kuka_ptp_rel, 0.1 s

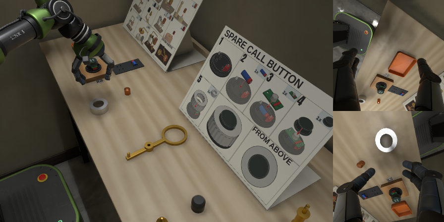R joints -25 -10 103 -31 -67 -126, 431 -114 91, 0 0 -100, -92 39 0, 60, tips 0 -39 145, 12 39 146, -12 39 146. L joints 1 -17 113 -15 -59 -157, 417 249 118, 0 0 -100, 94 34 0, 126, tips 0 75 145, 12 -74 147, -12 -74 147. Torso joints 790. Base. Camera 202 -907 683, 39 62 -68, 84 -54 0

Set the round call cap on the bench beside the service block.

R: PTP_REL {A1 -1.63, A2 1.63, A3 -1.43, A4 0.07, A5 -0.03, A6 -0.44}
R: GRIP(54.5)
R: SET_middle({middle_x 0.0, middle_y -1.3, middle_z 0.0})
